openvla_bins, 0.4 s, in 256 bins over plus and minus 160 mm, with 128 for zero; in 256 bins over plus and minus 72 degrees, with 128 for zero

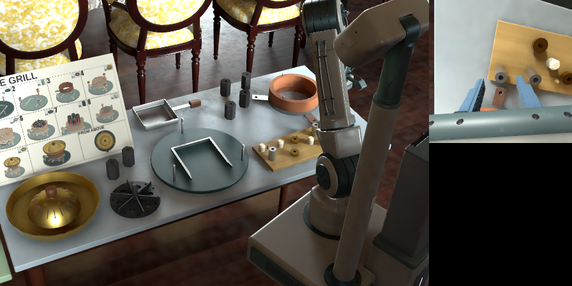R 376 -104 2003, -3 77 63, -71 43 -56, 50. Base. Camera 1259, 3 -77 -63

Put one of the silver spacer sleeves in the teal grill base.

128 139 136 128 128 128 117 128 128 128
